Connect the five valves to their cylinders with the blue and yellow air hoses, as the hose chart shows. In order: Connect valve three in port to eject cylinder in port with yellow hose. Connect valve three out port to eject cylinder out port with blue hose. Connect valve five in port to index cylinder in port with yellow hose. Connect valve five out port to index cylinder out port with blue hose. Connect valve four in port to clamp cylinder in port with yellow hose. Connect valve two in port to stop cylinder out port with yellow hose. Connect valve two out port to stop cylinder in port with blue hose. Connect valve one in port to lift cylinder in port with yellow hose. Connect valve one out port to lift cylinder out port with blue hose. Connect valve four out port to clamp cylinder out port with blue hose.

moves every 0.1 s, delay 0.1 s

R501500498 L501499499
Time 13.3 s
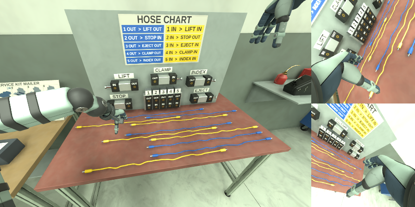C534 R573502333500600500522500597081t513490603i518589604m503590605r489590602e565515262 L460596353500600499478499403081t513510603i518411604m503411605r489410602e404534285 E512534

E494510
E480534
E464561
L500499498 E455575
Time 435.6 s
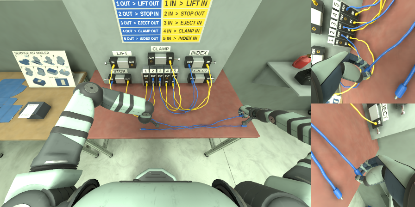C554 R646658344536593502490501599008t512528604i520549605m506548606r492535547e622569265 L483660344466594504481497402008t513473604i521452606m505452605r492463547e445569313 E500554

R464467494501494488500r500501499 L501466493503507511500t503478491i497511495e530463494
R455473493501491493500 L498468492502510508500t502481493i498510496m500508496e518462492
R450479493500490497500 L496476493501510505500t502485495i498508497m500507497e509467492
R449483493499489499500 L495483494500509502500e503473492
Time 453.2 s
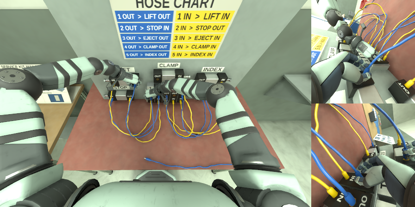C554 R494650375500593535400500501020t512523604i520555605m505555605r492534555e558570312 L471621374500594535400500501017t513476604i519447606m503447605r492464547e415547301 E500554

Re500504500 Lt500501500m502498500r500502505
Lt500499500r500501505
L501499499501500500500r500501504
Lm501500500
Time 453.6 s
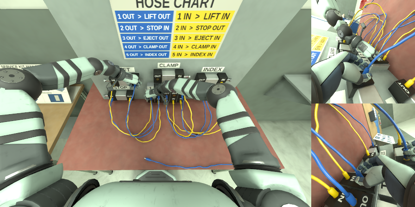C554 R494650374500594535400500501020t512523604i520555605m505555605r492534555e558570311 L471621374500594535400500501020t513477604i519445606m505445605r492466553e415547301 E500554

hold
hold
R501500499t500503500i500498500m500497500 L501499499499500500500t500498500i501504499m500502500
R502500499t500505500i500496500m500495500 Lt500495500i501507499m500504500
Rt500505500i500496500m500495500 L501499499m500504500
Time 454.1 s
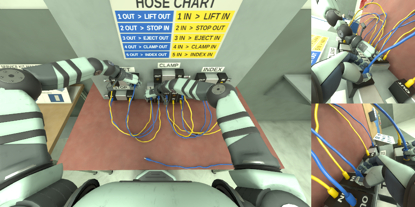C554 R494650375500594535400500501019t513524604i520555605m505555605r492534555e558570311 L471620374500594535400500501018t513476604i520446606m505445605r492466555e415547301 E500554

Rt500505500i500496500m500495500 Lt500495500i500505500m500504500
Rt500499500i500496500m500499500 Lt500501500i499500500m500504500
Ri500496500 Lt500501500m500502500
Rt500500499i500495500 Lt501485495i498507497m500505497r500500499
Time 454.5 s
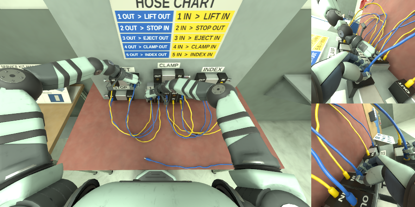C554 R494651375500594535400500501012t512526605i520550605m505551606r492534555e558570311 L471620374500594535400500501011t513474605i520451606m505449605r492466555e415547301 E500554

Rt501510498i499497499m500495498 Lt503470487i498514495m499511494r500500498
Rt502522493i498493497m499490496r500500498 Lt505462479i497519492m499516491r500500497
R500498499t503529487i497488494m499486493 Lt505465480i496519491
R500497500500499500500t503527488r500500498 L501498500500501500500i496520490m501517490r500500498
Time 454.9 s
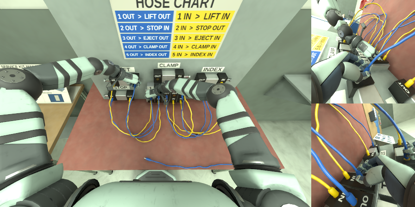C554 R495651375500594535400500501009t513528604i520549605m505550606r492534555e558571311 L471621374500594535400500501007t512470604i520451605m503450605r492466553e416547301 E500554

R500497501i498486494m499485493r500500498 L500498503t506465480i497520491m504516492r500500498
R501498503500498500500r500500498 L499499503500502500500r500500498
R502499504t503529485i497484493m499484491r500500498 L498499504501502500500m502516491r500500498
R502499504501499500500t503532483i496483492m500482490r500500498 L499500505501501500500
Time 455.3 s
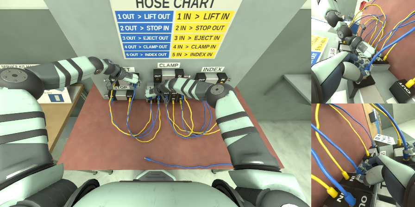C554 R494650375499594535400500499007t513529604i521548605m504549606r492534552e557571312 L471620375501594534400500504006t513469604i520450606m501451605r492466551e416547303 E500554

Rt504535480i495482491m500481489r500500498 L499500504t504465479i496523489m501518490r500499498
Rr500500498
Rt504536479i493483492m500480489r500500498
Rr500501498
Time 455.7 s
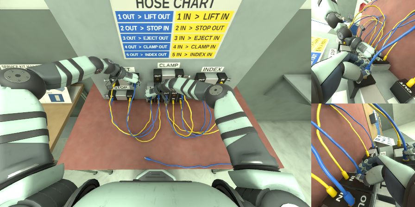C554 R494650376499594535400500498006t514530604i522548605m504549606r492534550e557571313 L471620375502594535400500505006t515469604i521450606m505451605r492466548e417548303 E500554

Lr500499499
Ri497480491r500501499
hold
R503500504 L498500504500500500500
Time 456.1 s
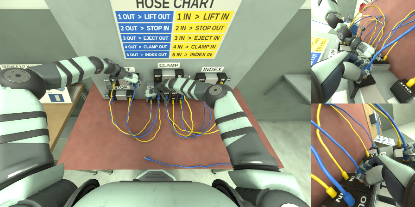C554 R494650376499594535400500497006t514530604i519549605m504549606r492535548e557571313 L471620376502594535400500505006t515469604i521450606m505451605r492465547e417548304 E500554

R503501505500500500500 L497500505500501500500
R504501506500499499500 L497500506501501500500
R505501507501499499500 L497500507501501500500
R505501508501499500500 L497501508
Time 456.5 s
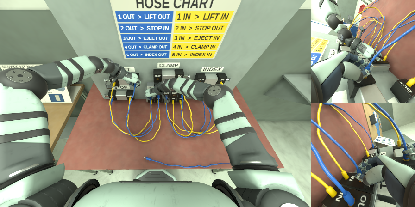C554 R494650377499594535400500496006t515530604i523548605m505549606r492536547e555572313 L470620376503594535400500508006t515469604i521450606m505451605r492464547e418548305 E500554

R504501509 L497501508
R504501509
hold
hold
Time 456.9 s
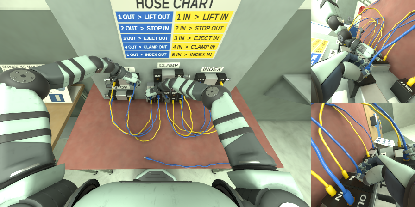C554 R494650378498594535400500494006t516531604i524548605m505549606r492536547e554573314 L470620377504594534400501509006t515469604i521450606m505451605r492464547e418549306 E500554

hold
R505501509 L497501509501499501500
R505501510 L497501510501500501500
R505502511501501500500 L496501511
R506502512501500500500 L496501512501499500500
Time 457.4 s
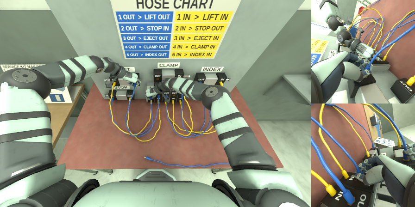C554 R494650379497594535400500494006t516531604i524548605m505550606r492536547e554573314 L470620378503594534401500510006t515469604i521450606m505451605r492464547e419549306 E500554

R506502513 L496502513501499500500
R506502513 L496502513501499500500
hold
hold
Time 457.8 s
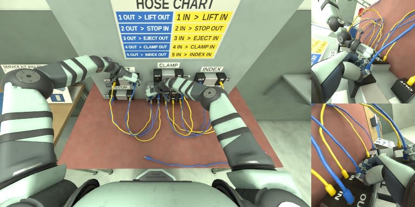C554 R495650380496594535400499492006t516531604i524549606m505550606r492536547e553575315 L470620379504594534401501511006t516468604i522449606m505450605r492464547e420550308 E500554

R506502513
R507502514 L496502513
R507502514501501499500 L496502514
R507502515
R507503513 L496503513
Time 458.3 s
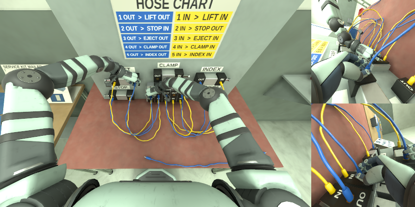C554 R495650380496594535400500491005t516532604i524549606m505550606r492536547e553575314 L470620379505594534401501511006t516468604i522449606m505450605r492464547e420550307 E500554

R508502513 L496502512
R508502514
L495503512
hold
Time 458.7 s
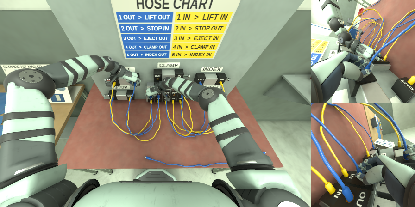C554 R495651381496594535400500490005t516532604i524549606m505551606r492535547e552576315 L470620380505594534401501512006t516468604i522449606m505450605r492464547e420550308 E500554

hold
R506502510500502499500 L497502509
R504501506 L498502505
R503501502 L499501502
R502500499 L500501499
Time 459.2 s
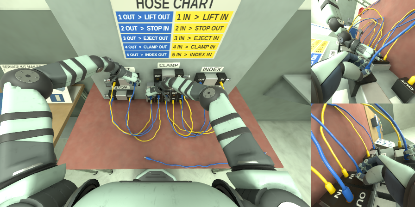C554 R495650379497594535400500491005t516532604i524549606m505550606r492535547e553574313 L470620378504594535401501511006t516468604i521449606m505450605r492464547e420549306 E500554

R501500498500501500500 L500500498
R501500498 L500500498
L500500498500500500500
hold
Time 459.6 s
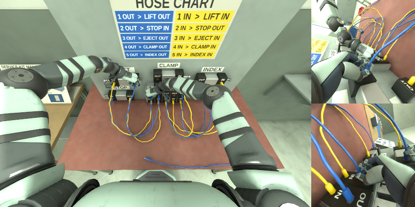C554 R495650377497594535400500491005t515532604i524548606m504550606r492535547e555572312 L470620376504594535401500510006t515468604i521449606m505450605r492464547e418548303 E500554

hold
Rt503532482i493483492m500481490 Lt503469482i495521490m500517491
Rt500517493i495491496m500490495r500499503 Lt500484492i497511495m500508496r500501503
Rt498498500i496502499m501502499r500499504 Lt499502499i498499498m501498499r500500506
Rt498491501i498507500m501506500r500499505 Lt499509500i499495499m502494500r500501506
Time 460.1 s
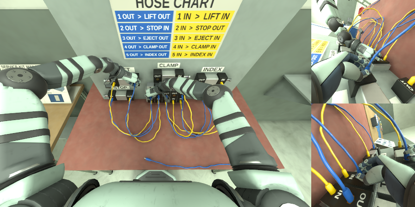C554 R495650377497594535400500492006t515531604i523549606m504550606r492535548e555572312 L470620376504594535401500510006t514469604i521449606m503450605r492465548e417548303 E500554

R501499498t498490501i499507500m501506500r500499505 Lt499509501i499494500m502493501r500501505
Ri499506500r500499504 Lt499508501r500501503
Rt500497500i499502500m501501500 Lt499503501i500498500m501498500
Rt500500499r500500501 Li501500500
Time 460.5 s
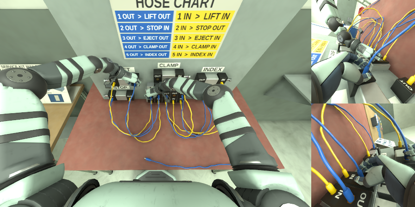C554 R495650376497594535400500492022t512522605i521557606m505557605r492534554e556572311 L470620375504594535401500510022t513478604i520443605m506443605r492466555e417548302 E500554

Rt500501500i500499500m500499500 L502498498t500499500i500501500m500501500
R501498498 L501498498
R501495496 L501495496
R501490494 L500490494
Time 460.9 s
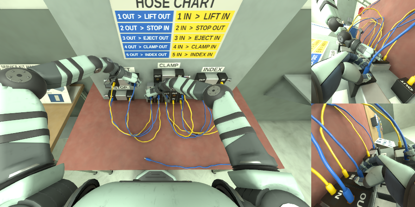C554 R495650376497594535400500492022t513522605i520557606m506556605r492533555e556571311 L470620375504594535401500510022t512478605i520444605m506444605r492466555e417548302 E500554

R501484488 L500484488
R501479481e518484499 L500480481
R507476478500503501500e524481497 L496483478500497500500
R517476478499507501500e530479494 L487493479499492500500
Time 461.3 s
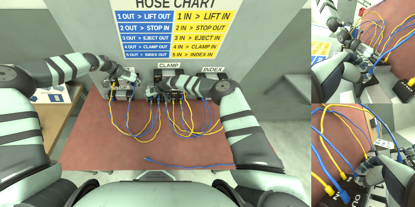C554 R495643370497594535400500493021t513522605i520556606m505556605r492533555e564563310 L469613370504594535400501510021t512478604i520444605m506444605r492466555e412541297 E500554

R524474478499511501500 L481502479497488499500
R528471476498514502500 L477505478497486498500
R528471475497515502500 L476505477497485498500
R526473477497516502500 L478504479497484498500
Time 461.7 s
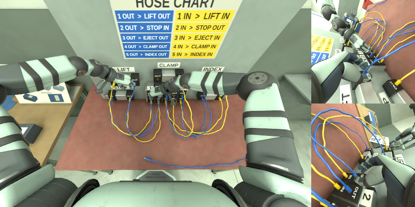C554 R504632362501594534400498508021t513522605i520556606m505556605r492533555e577554306 L461613362500595532400502494021t512478604i520444605m506444605r492466555e403541290 E500554

R522476480498517502500 L482503482498485498500
R518479484498517502500 L486503486498486498500
R514483487497517503500 L489502490497487498500
R511485489497517503500 L491502492497487498500e491506492
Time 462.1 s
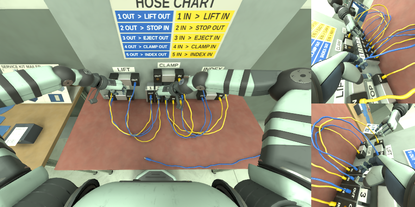C554 R514622354506595530406495533021t513522605i520556606m505556605r492533555e589546299 L453615355496596528405505471021t512478604i520444605m506444605r492466555e394542282 E500554

R509486490498517502500e505493494 L493501493498488498500
R508487491498517502500 L495500493498488499500
R507489491498516502500 L495500494498488499500
R506489492498515502500 L496500495498489499500
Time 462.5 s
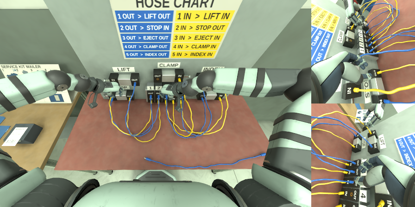C554 R518616349509597524418493557021t513522605i520556606m505556605r492533555e592542296 L449616351494597523412506453021t512478604i520444605m506444605r492466555e390544278 E500554

R505491494498512501500 L497500495499492499500
R504494495498509501500 L497500496499494499500
R502496497499506501500 L498500498499496499500
R501498498 L500499499500498500500
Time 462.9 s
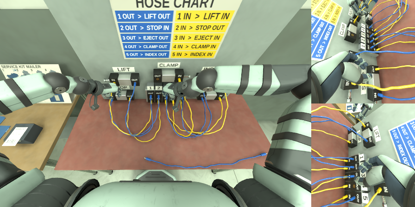C554 R520612346510598519431493572021t513522605i520556606m505556605r492533555e591538294 L447616350492598520420506440021t512478604i520444605m506444605r492466555e389545276 E500554

hold
hold
hold
B498498500
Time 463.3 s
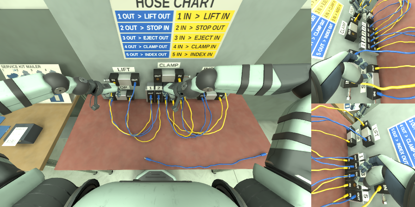C554 R520612346510598519432493573021t513522605i520556606m505556605r492533555e591538294 L447616350492598520421506439021t512478604i520444605m506444605r492466555e389544276 E500554

B494492500
B488484500
R504498497 L504498496 B481475500
B475467500
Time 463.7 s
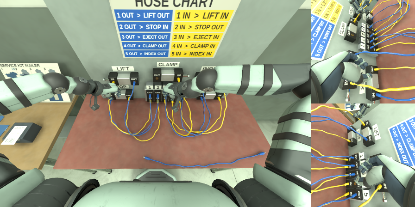C555 R521612345511598519432493573021t513522605i520556606m505556605r492533555e593537293 L448616349492598520421506439021t512478604i520444605m506444605r492466555e391544275 E500554

L505497496 B470460500
B466455500
B463452500
B461450500
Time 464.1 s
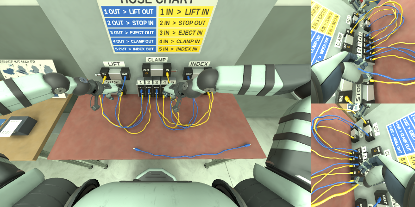C554 R521612346510598519432493573021t513522605i520556606m505556605r492533555e591537294 L448616349492598520421506440021t512478604i520444605m506444605r492466555e389544276 E500554

B461449500
B461448501
B463450501
B465454500
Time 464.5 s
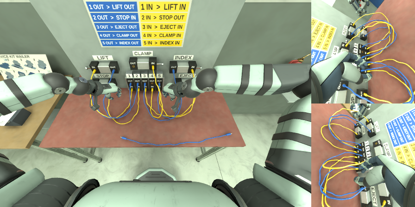C554 R520612346510598519432493573021t513522605i520556606m505556605r492533555e591537294 L447616350492598520421506440021t512478604i520444605m506444605r492466555e389544276 E500554

B469460500
B474465500
B479472500
B485480500
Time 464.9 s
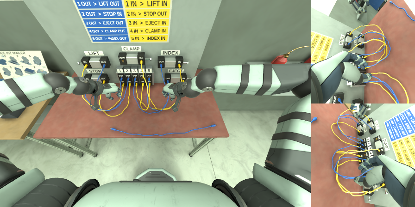C554 R520612347510598519432493573021t513522605i520556606m505556605r492533555e589538295 L447616350492598520421506440021t512478604i520444605m506444605r492466555e388544277 E500554

B491489500
hold
hold
hold
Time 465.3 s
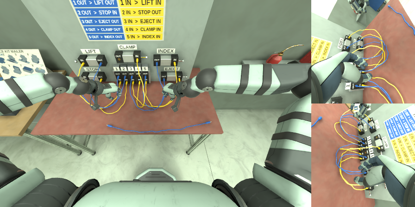C554 R520612347510598519432493573021t513522605i520556606m505556605r492533555e589538295 L447616350492598520421506440021t512478604i520444605m506444605r492466555e388544277 E500554

hold
hold
hold
hold
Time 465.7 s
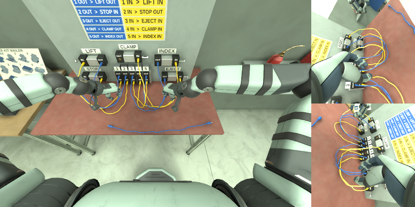C554 R520612346510598519432493573021t513522605i520556606m505556605r492533555e591537294 L447616350492598520421506440021t512478604i520444605m506444605r492466555e389544276 E500554

hold
hold
R509505498500501500500 L499501498
R521511497500503501500 L499502497500499500500
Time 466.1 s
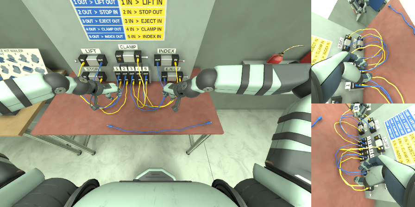C554 R521612346510598519432493573021t513522605i520556606m505556605r492533555e592538294 L447616350492598520421506440021t512478604i520444605m506444605r492466555e389545276 E500554

R531516496499505501500 L499504496500498500500
R537519495499506501500 L498505496500497500500
R541523495498506501500 L497506496
R542524496498507501500 L496507495499498499500
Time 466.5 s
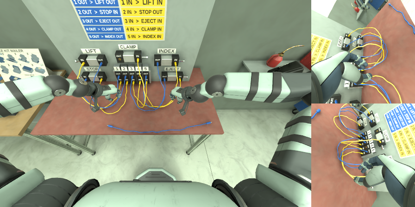C554 R532619345511598517437493578021t513522605i520556606m505556605r492533555e600542290 L446618349492598520422506437021t512478604i520444605m506444605r492466555e388546275 E500554

R542524495499507501500e529524480 L496508495499497499500
R542524495499507501500 L495509495499496500500
R543525495498507501500 L494510495499494500500
R543524496498508501500 L494512494499493499500
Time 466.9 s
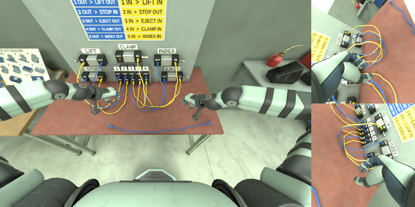C554 R553631343510599513447494585021t513522605i520556606m505556605r492533555e615554278 L443622347491598517426505433021t512478604i520444605m506444605r492466555e386548274 E500554

R543524495498509502500 L492514493499492498500
R542524495498510502500 L490516492499490498500
R540524495498511501500 L487522489498487499500
R539522496498511501500 L483529487497485498500
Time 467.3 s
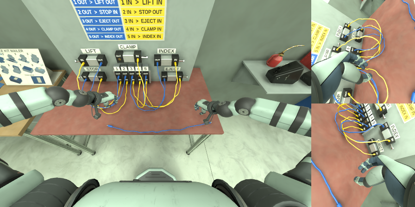C554 R570641341509599509458496591021t513522605i520556606m505556605r492533555e620560271 L440628345492599515435506425021t512478604i520444605m506444605r492466555e384551273 E500554

R536520497498509502500 L480535485497484497500
R532518497499507501500 L478538484497484498500
R527517497499506501500 L478540483497486498500
R523518497499506501500 L479541484498488498500
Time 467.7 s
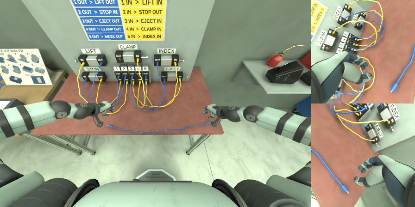C554 R586650340508600505471497596021t513522605i520556606m505556605r492533555e624565264 L432643338492599508454503411021t512478604i520444605m506444605r492466555e381558270 E500554

R516521498 L484539488499491499500
R511524498500502500500e498510506 L489536492499493499500e501508506
R505522499 L495529496e503513509
R501518499500501500500 L499520499
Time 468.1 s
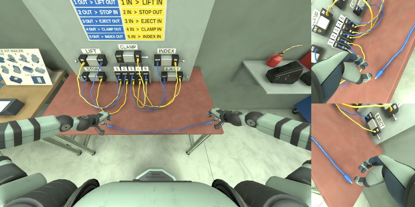C554 R594661339507600503477498597021t513522605i520556606m505556605r492533555e623570265 L424663333493600503469501405021t512478604i520444605m506444605r492466555e381567272 E500554

R500510499 L500510499
hold
hold
hold
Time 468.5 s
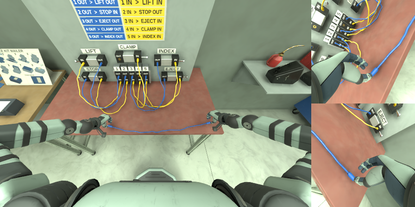C554 R594665339507600503478499597021t513522605i520556606m505556605r492533555e623570266 L424667333493600504469501405021t512478604i520444605m506444605r492466555e382568273 E500554

hold
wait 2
R499499500
L499499499
hold
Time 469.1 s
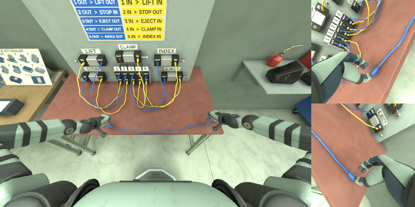C554 R594665339507600503478498597021t513522605i520556606m505556605r492533555e623570267 L424666333493600504469501405021t512478604i520444605m506444605r492466555e382568273 E500554

hold
hold
R500508498499500500500 L502507500499500501500
R500516498 L504514500498499501500
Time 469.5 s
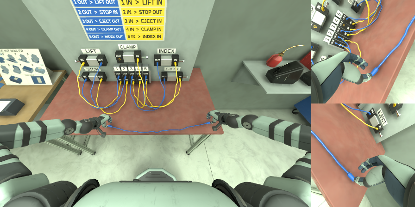C554 R594666339508600503478499597021t513522605i520556606m505556605r492533555e622571268 L424668333493600503469501405021t512478604i520444605m506444605r492466555e383568275 E500554

R500519499499501500500 L503517501
R500519499 L501518500
R500516498 L500515499500500500500
R499512498 L500511498
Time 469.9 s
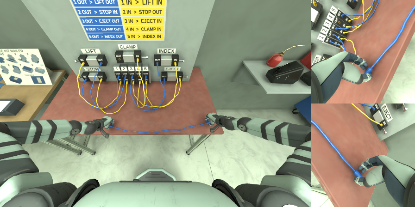C554 R594674339507600501479500598021t513522605i520556606m505556605r492533555e620573271 L425675333492600501470499405021t512478604i520444605m506444605r492466555e385571278 E500554

R500508497
hold
Rt501500500 L500505499i501499500
hold
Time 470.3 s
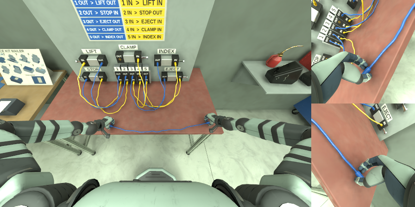C554 R594675341507600503479499598021t512522605i520555605m505556605r492533555e620574275 L425676335493600503470500405021t512478604i519445605m506444605r492466555e387572282 E500554

Rt501502500i501500500m500498500 Lt501499501i501500501m500502500
Rt501505500i500496500m500495500 Lt501496500i500503501m500505500
R501507497500500499500m500495500 L499506498t501495500m500505500
Rt501506500m500494500 L499507498500500500500t500493500i500505500m500506500
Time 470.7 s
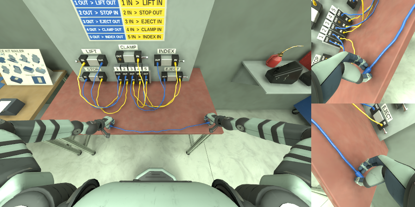C554 R594675341507600503479499598019t511522605i520554605m505553605r492533555e620574275 L426675335493600503470500405018t512477605i520446606m506447605r492466555e387572282 E500554

R502508497t501507500i500495500m500494500 Li500505500m500506500
R502508498500499500500t501507500m500494500 Lt500493500i500506500m499506500
Rt501502499i500496500m500499499 Lt501499499i500506499m499501499
Rt501502499i500495500m500500499 Lt501494498i500503499m499504498
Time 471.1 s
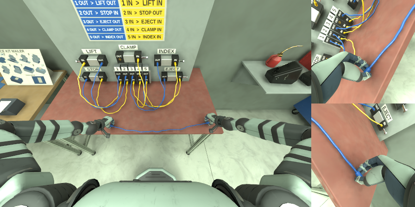C554 R594674341508600503478499598011t511524605i520549605m506548606r492533555e620574275 L426675335493600503470501405011t512474605i520451606m505451607r492466555e387572282 E500554

Rt501504499i500498500m500498499 L498507498t502487496i499504498m500506497r500500498
R502504497t502511498i499498499m499495499 L498503497t502481494i499507497m500508496
R501499497t502518496i499496498m499493498r500500498 L499498497t502481494m500508496r500500497
R500493497500500496500t502520494i498492496m499491495 L500492498501500504500i498508497
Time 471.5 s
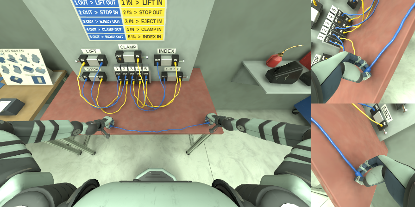C554 R594674340507600503478499598010t512525605i520548605m505547606r492533555e620574273 L425675334493600502470500405009t512473605i520452605m506452605r492466554e386572281 E500554

R499487497502500494500t502518494r500500497 L502486498502500506500m499509496r500500498
R498489497502500496500t501515496i499493497m500492496 L502489497502500505500r500500498
R499495498t501513496i499494498m500493497r500500498 L500495497501500502500
Rr500500498 L500499499i499508497r500500498
